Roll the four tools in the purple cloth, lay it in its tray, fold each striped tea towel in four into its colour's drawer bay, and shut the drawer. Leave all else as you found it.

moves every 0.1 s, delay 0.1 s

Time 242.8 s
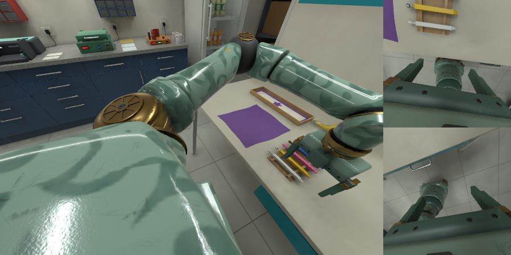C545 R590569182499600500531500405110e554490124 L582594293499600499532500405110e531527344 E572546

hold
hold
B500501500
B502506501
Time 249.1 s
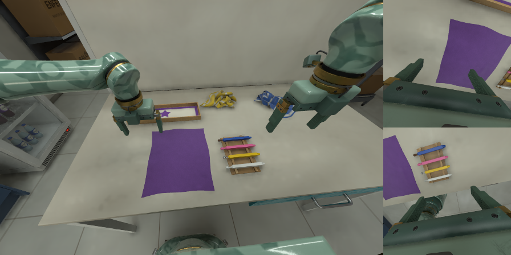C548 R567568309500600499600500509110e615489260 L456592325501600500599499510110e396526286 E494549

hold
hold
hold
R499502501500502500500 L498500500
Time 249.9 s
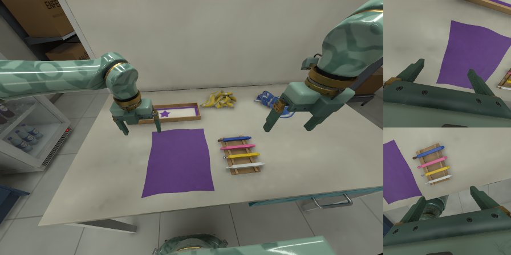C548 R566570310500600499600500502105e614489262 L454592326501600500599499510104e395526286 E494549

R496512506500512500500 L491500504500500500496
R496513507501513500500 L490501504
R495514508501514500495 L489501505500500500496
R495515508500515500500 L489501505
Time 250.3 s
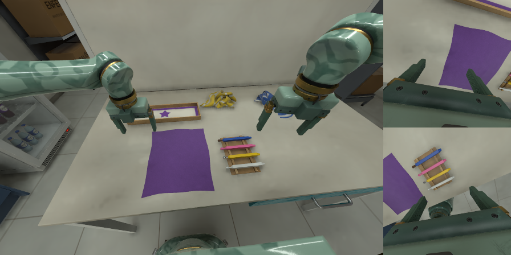C548 R564575313500600500599500483100e611489267 L450593328501600500600499510096e393526285 E494549

R495516509500516500497e496508516 L489501505500500500496
R494516510501517500500e498510516 L488501505
R494517509501517500496e498512517 L487500505500500500496
R493518509501517500500e496511517 L486500506
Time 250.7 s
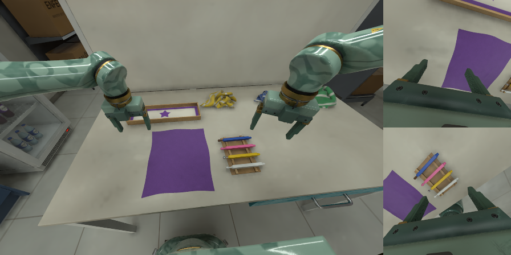C548 R561584317500600499590500457093e609493276 L445593331501600499599499510088e391527283 E494549

R493519509500518501497e497514517 L486501506501500501495
R493519510500519501500e498516517 L486501507
R494519509501519500497e499518516 L486501507500500500496
R494518509501518500500e496515515 L486501506
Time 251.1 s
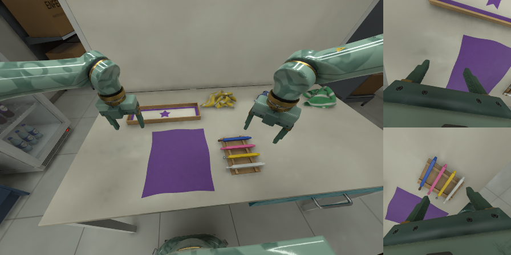C548 R559591321500600499577500436087e607498282 L440594334500600500599500510079e390527282 E494549

R494518510501518500496e493512515 L486501506500500500495
R493518510501518500500e494514515 L486500507
R494519509500518500500e498519514 L486500507500500500497
R495518509500517501500 L487500506
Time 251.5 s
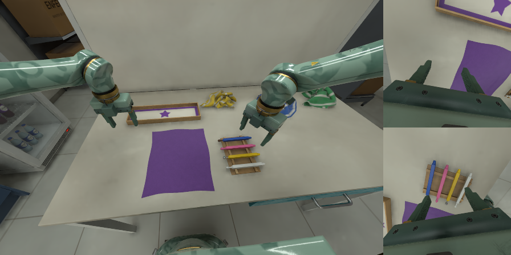C548 R556599325500600500557500418083e605504289 L434594337501600500600499510071e388527281 E494549

R495516510501517501495 L488500506500500500496
R494515509501516500500 L488500505
R494515508500514500500 L489501505500500501497
R495514508500513500500 L490501505
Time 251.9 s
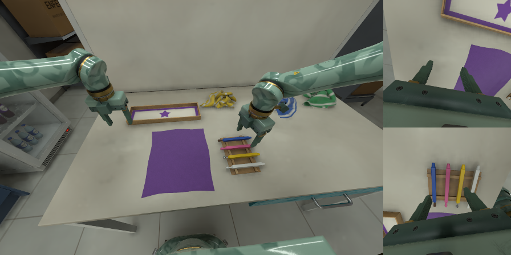C548 R554606329500600500536500407078e602510294 L428595339501600499600499510064e387528281 E494549

R496513507501512500496 L491500505
R497511506501511500500 L492500503
R497510506501510500500 L493500502501500500496
R497508505500508500500 L494500502
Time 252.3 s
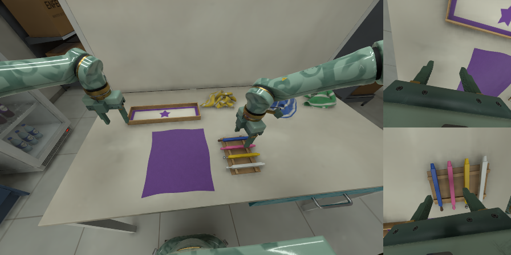C548 R552612333500600500519500402074e599513298 L425595341500600499600500510060e387528280 E494549

R498506503500506500500 L495500502
R499503501500504500500 L497500501
R500502501501503500503 L498499500
hold
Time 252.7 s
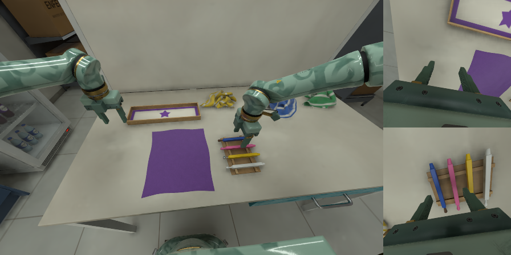C548 R551614334500600500510500400077e597515300 L423595342500600500600500510060e387528280 E494549

R500500500500500501496 L500499500
hold
R500499499500500500500
hold
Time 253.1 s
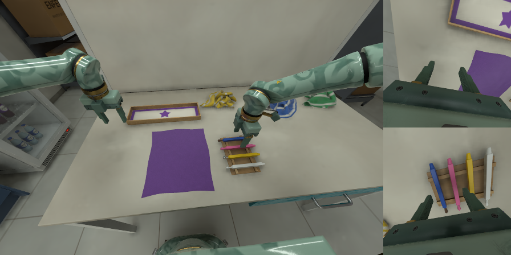C548 R551615334499600500510500400073e597516299 L423595342500600500600500510060e387528280 E494549

hold
hold
R500503500
R500506500
R500508500
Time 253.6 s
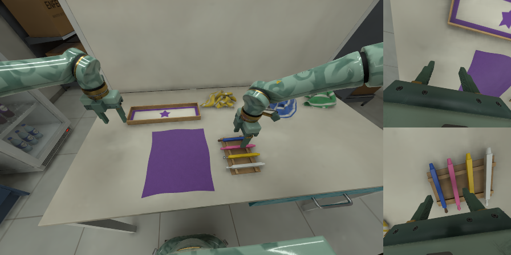C548 R551615334500600500510500400073e597516300 L423595342500600500600500510060e387528280 E494549

R500509500
R500511499
R500512499
R500511499
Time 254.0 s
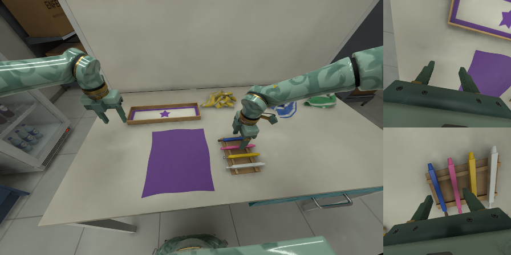C548 R551620334500600500510500400073e596519301 L423595342500600500600500510060e387528280 E494549

R500510499e501509502
R500508500
R500506500
hold
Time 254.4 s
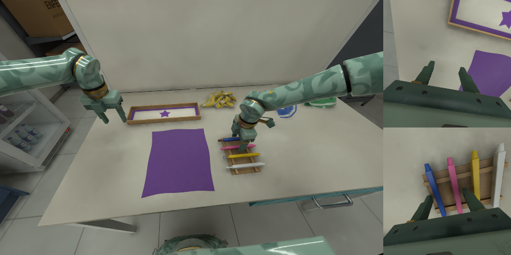C548 R551623334500600500510500400073e596521302 L423595342500600500600500510060e387528280 E494549

hold
hold
hold
R500500500500500500497
hold
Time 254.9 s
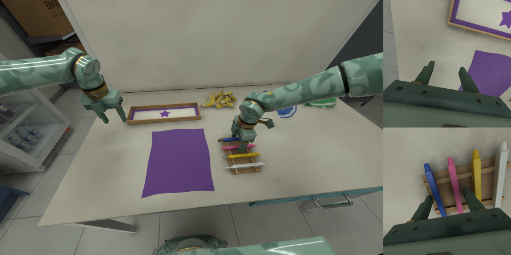C548 R551624334500600500510500400073e596522302 L423595342500600500600500510060e387528280 E494549

hold
R500499499500500500496
hold
R500499499500500500495
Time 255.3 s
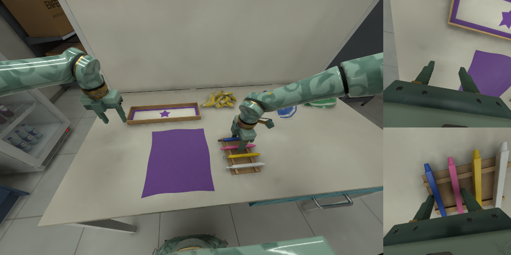C548 R551624334500600500510500400066e595522302 L423595342500600500600500510060e387528280 E494549

hold
R500499500500500500494
hold
hold
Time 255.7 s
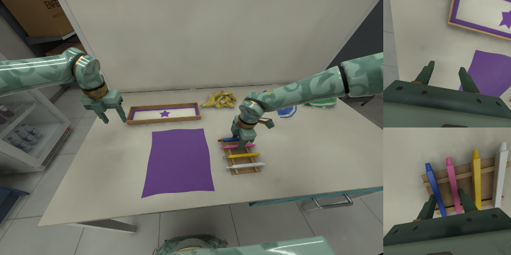C548 R551624334500600500510500400055e595522302 L423595342500600500600500510060e387528280 E494549

R500500499500500500494
hold
hold
R500499500500500500494
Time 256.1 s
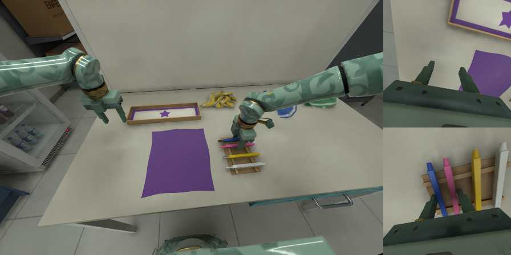C548 R551624334500600500510500400049e595522302 L423595342500600500600500510060e387528280 E494549

hold
hold
R500500499500500500494
hold
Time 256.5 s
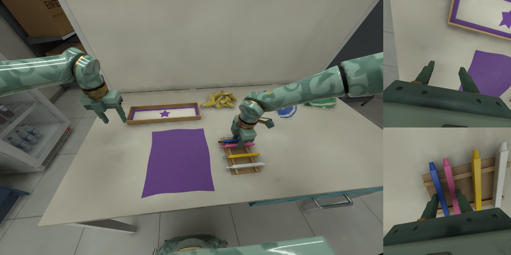C548 R551624334500600500510500400043e595522302 L423595342500600500600500510060e387528280 E494549

R500500499500500500494
hold
R500499500500500500495
hold
